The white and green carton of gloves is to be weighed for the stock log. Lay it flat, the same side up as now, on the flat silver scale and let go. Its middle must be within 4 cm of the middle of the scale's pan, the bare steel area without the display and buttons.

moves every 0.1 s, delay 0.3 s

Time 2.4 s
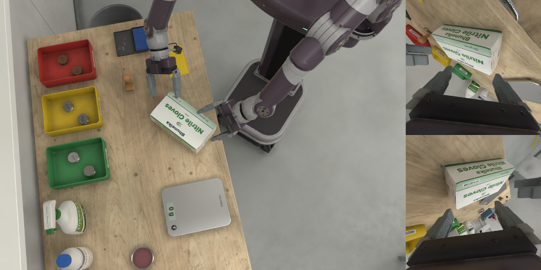C575 R464795363510564424588458476094e489699425 L500796335424565491545542421094e577704369

hold
hold
hold
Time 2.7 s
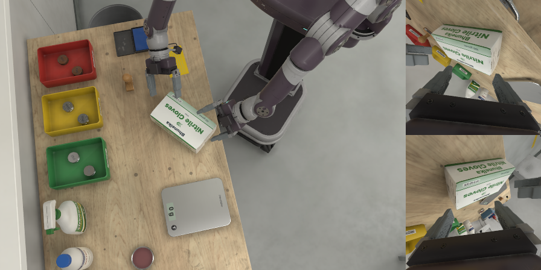C575 R464796363510564424588458476094e489699425 L500796335424565491545542421094e577704369

R501501500 L501500500
R502509500 L500508501
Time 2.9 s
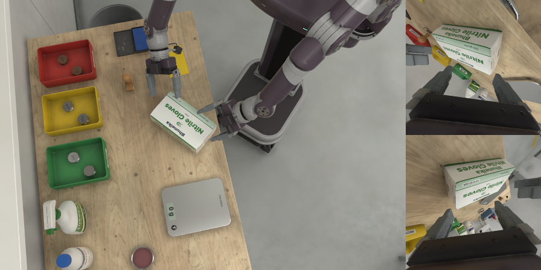C575 R464795363510564424588458476094e489699425 L500795335424565491545542421094e577704369

R503517499 L499517502
R503522498 L498523503
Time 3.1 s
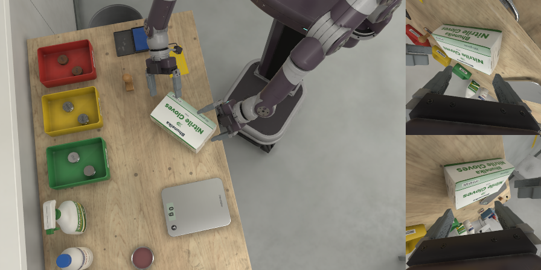C575 R464795363510564424588458476094e489699425 L500795335424565491545542421094e577704369

R504523498 L498524503
R506518497 L498519504
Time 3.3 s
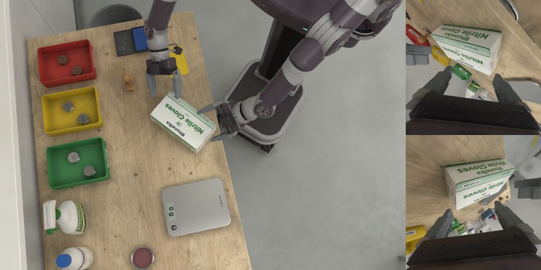C575 R464797363510564424588458476094e489700425 L500797335424565491545542421094e577706369

R508512496 L496512506
R509505496 L495505507
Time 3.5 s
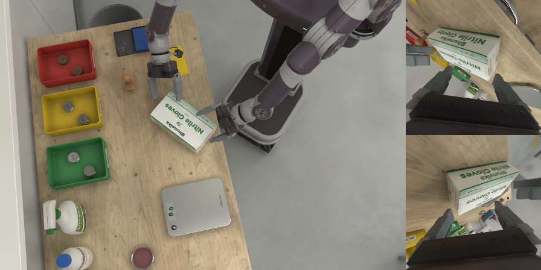C575 R465802362510564424587458476094e488705424 L499802335424565491545542421094e576710368

R510501495 L494501508
R511499492 L492500509
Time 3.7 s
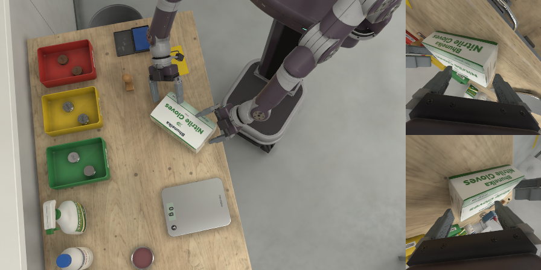C575 R466807361510564424587458476094e488709423 L498807336424565491545542421094e575715368

R513499491 L490499510
R513499492 L490499510
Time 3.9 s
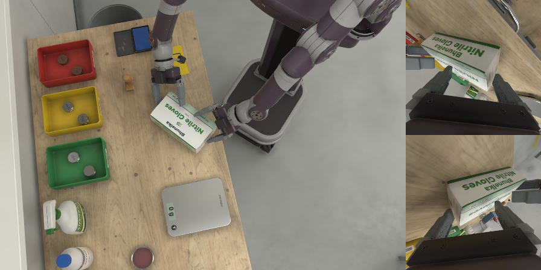C575 R467809360510564424587458476094e489710422 L496809337424565491545542421094e574716369

R513499493
hold
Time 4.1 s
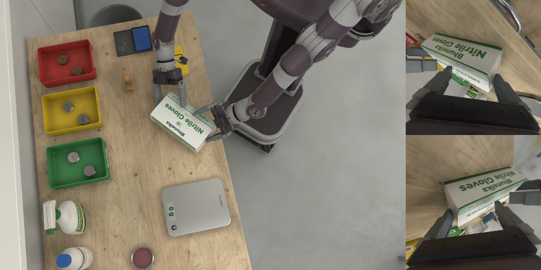C575 R468809359508565425588459474094e490710421 L496809338425565489547540421094e573717370

hold
R510495494e499503500 L493494508
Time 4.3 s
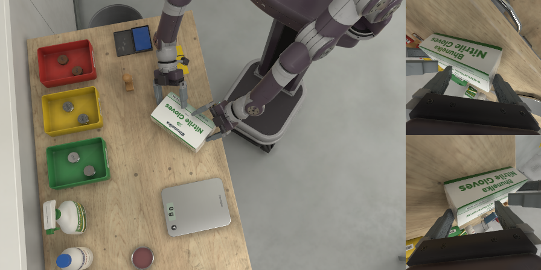C575 R469809359506566425588461472094e492709421 L495809338427566487549538422094e573716372

R510490495e501501501 L494489507
R510483496 L493480506
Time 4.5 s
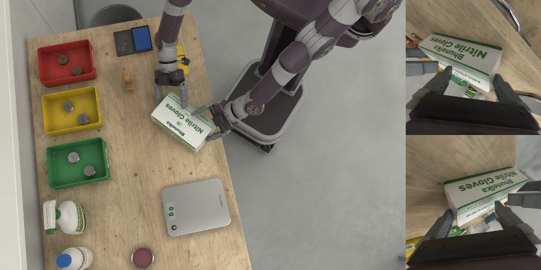C575 R469809359505567426588462472094e492709421 L495809339427567486549538422094e573716372

R510478496 L492474506502504505500
R510477496 L493473506
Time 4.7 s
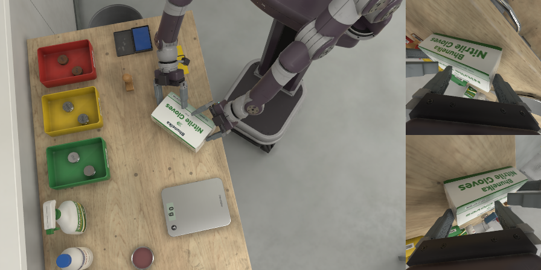C575 R469808359505566425588462472094e492708421 L495809339427567487549538422094e573716372

R510479495 L493475505
R510487495 L492483505
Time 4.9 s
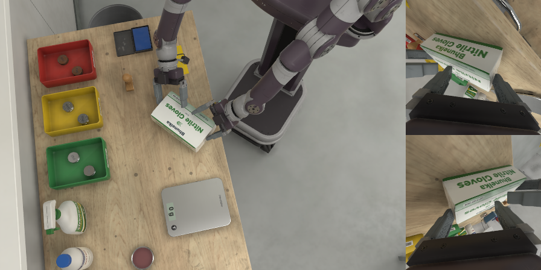C575 R469805359506566425588461472094e493706422 L495806339427567487549539422094e574713372

hold
hold
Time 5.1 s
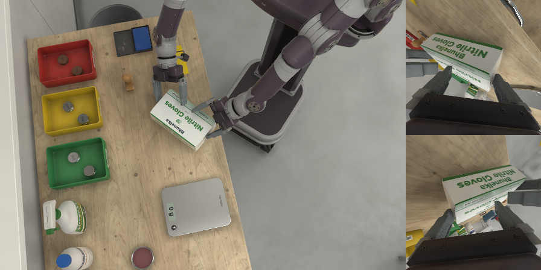C575 R469800359506566425588461472094e494702423 L495801339427567487549539422094e574709372

hold
L493495506
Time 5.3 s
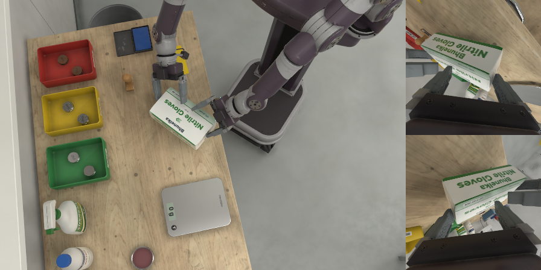C575 R469797359506566425588461472094e495699423 L496798339427567487549539422094e575706373

hold
R512498491 L494495501
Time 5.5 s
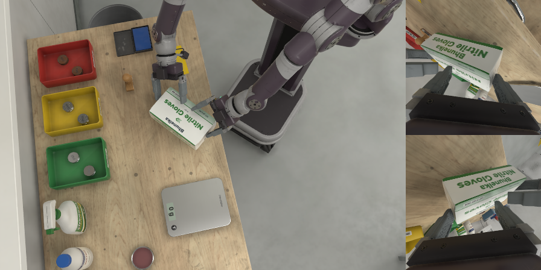C575 R468797359506566425588461472094e495699423 L495798339427567488549539422094e574706372

R513498484497496497500 L496494494
R516498474 L499494484502503504500
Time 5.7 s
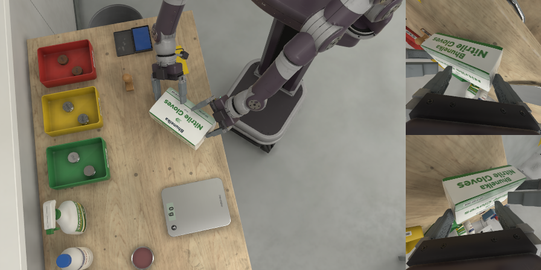C575 R468797359506566425588461472094e495699423 L495798339427567488549539422094e575706372

R518497464498495497500 L501493475502502504500
R521496456 L503493467
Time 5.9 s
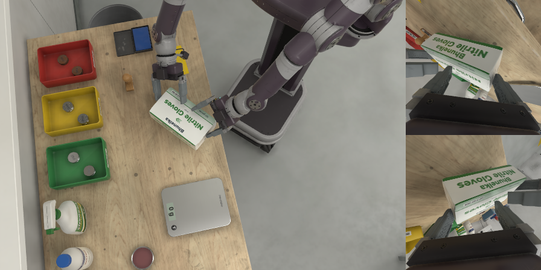C575 R469797358506566425588461472094e495699423 L496798338427567487549539422094e575706372

R522495450497495498500 L505492461501501505500
R524496447497494497500 L506493458
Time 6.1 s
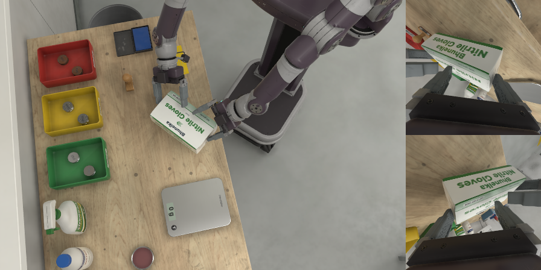C575 R470796354506566425588461473094e496700420 L497797334427567487549539422094e575706369

R524496446497494497500 L507493458502501504500
R524497446 L506494458502501504500
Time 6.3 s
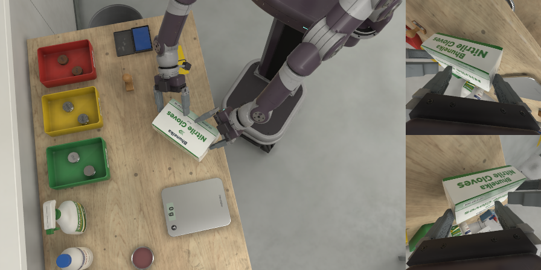C575 R472796345507566425588461473094e497700416 L499797326427567487549539422094e575706364

R523497446497494497500 L506497458
R524499446 L506499459502502504500
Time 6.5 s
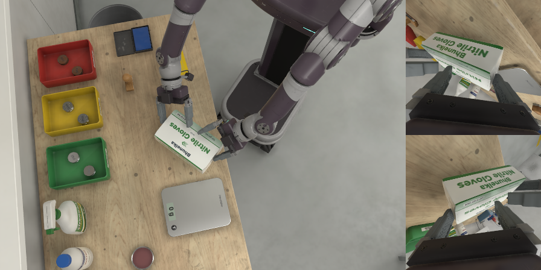C575 R475795334508566425588461475094e499702410 L502796315427566486550539423094e576706358

R524501447497495497500 L506501460502501504500
R523502450497495498500 L505502463501501504500
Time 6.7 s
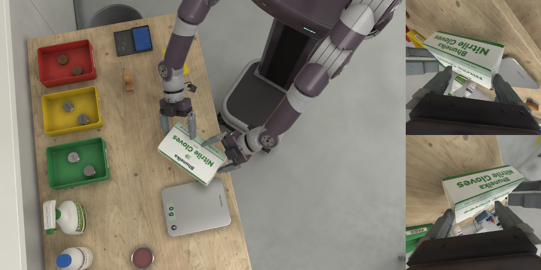C575 R478795324509566426589461476094e501705404 L505795304427567485552539424094e578707352

R522503455497495498500 L504503468
R520503461497495497500 L502504474502502504500
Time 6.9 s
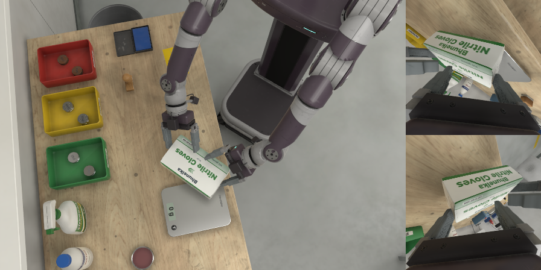C575 R480796313510566426589461477094e502709398 L508796294427566484552539424094e579710346

R519504467 L500505481
R516506476 L498507489502502504500
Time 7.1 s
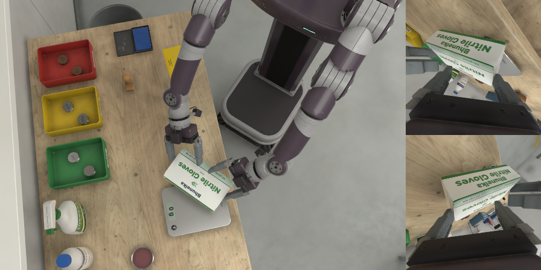C575 R483797302511567426589461478094e503713392 L511797283427566483553539425094e581715341

R515508484 L497510497
R513508490 L495513504
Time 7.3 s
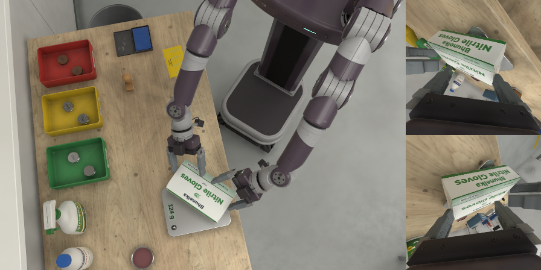C575 R485798294512567427590461479094e504718387 L513798275427566482554539425094e582720337

R511508493 L494515508
R511507495 L493515510
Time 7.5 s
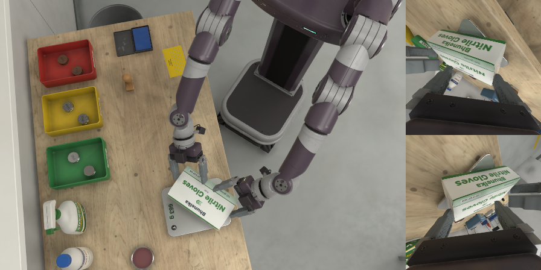C575 R486800289512567426590461479094e505723385 L515799270427566482554539425094e583725335

R511508496498496496500 L493513511
R511508496
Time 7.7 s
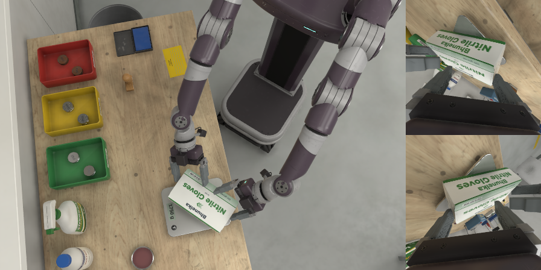C575 R487801288511566426590461479094e506727384 L515799269427565480554538425094e584728334

L493509511
hold
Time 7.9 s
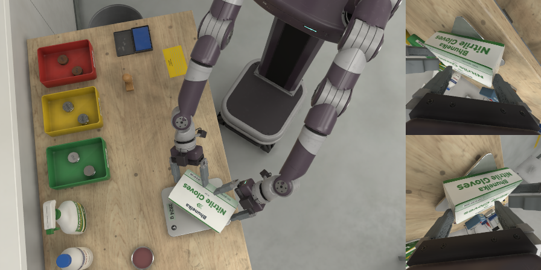C575 R487802288511566425590462480094e506729384 L515801269427565480554538425094e584731335

R511506497
hold
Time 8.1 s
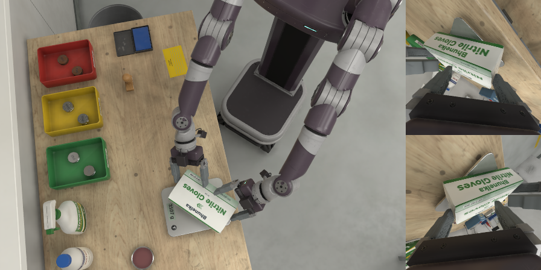C575 R487802287510566425590462480094e506730385 L515802269427565480554537425094e584732335

L493507511505503502500
hold
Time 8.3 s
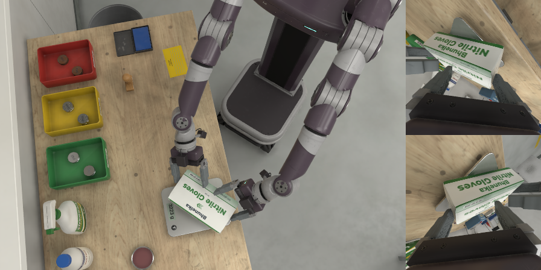C575 R487802287510566425590462480094e506730384 L515802269427565480554537425094e584732335

L493507511
hold
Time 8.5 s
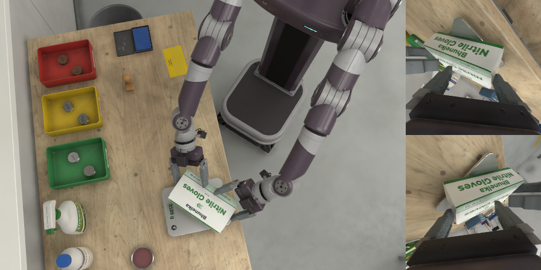C575 R487802287511566425590462480094e506730385 L515802269427565480554538425094e584732335

hold
R507504500 L497506508
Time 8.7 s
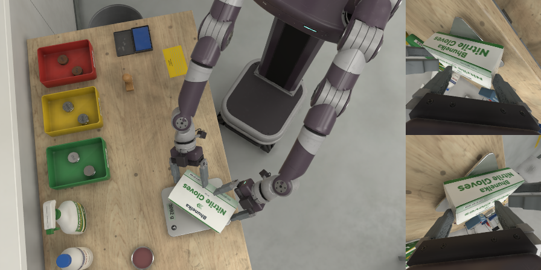C575 R487803287511566425590462480094e506730385 L515802269427565479555537425094e584731335

R502504504 L503506504
R497501507 L507502501
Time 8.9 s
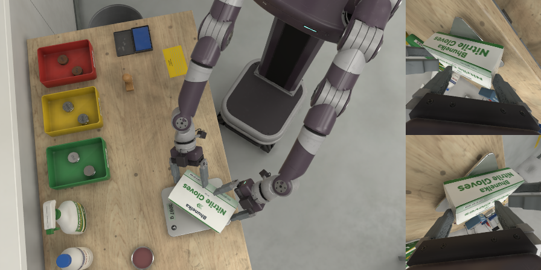C575 R487803287511566425590462480094e506730385 L515802269427565479555537425094e584732335

R491494509 L511494497
R490481511 L513482496
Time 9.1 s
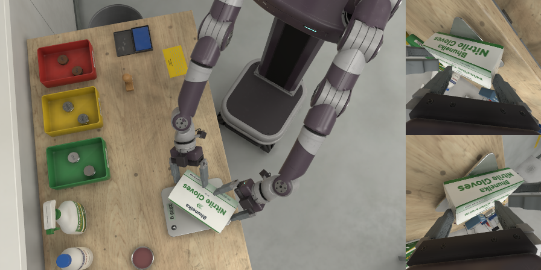C575 R487803287511565425590462480094e505731385 L515802269427565480554538425094e584732335

R491474512 L514474498
R494467514 L514466502
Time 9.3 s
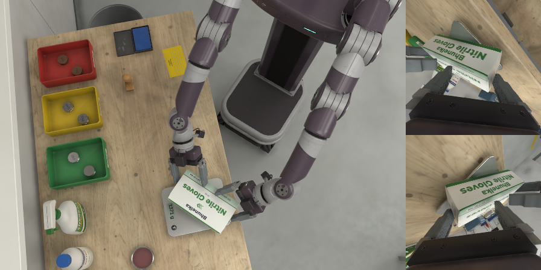C575 R486804288515565426590459482094e504731386 L516804268426565483553540425094e585734334

R497463518 L515462506
R500462524 L517462512
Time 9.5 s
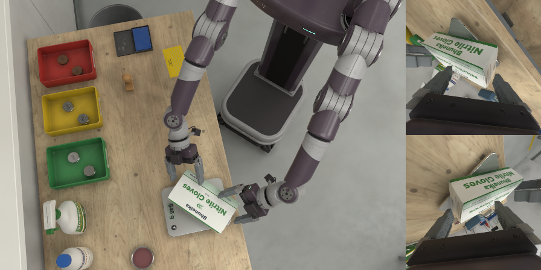C575 R483801290516564425589459483094e502727386 L519801266425565484552541425094e587731333

R503464528 L519464517
R504471526 L518471518
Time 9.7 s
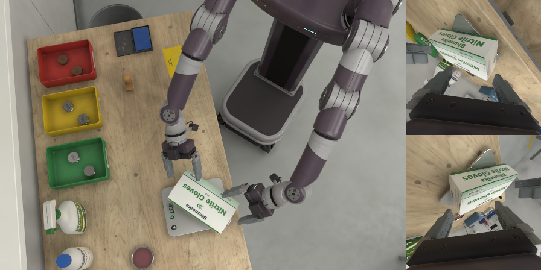C575 R482794292516564425589458483094e501719388 L522794266425564484552542425094e588723332

R504480522 L515479516
R503489513 L508489510
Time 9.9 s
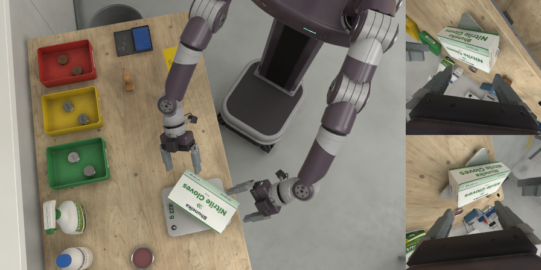C575 R481786297516564425589458483094e501709390 L526786268425564484552542425094e590712333

R501496505
L500500501
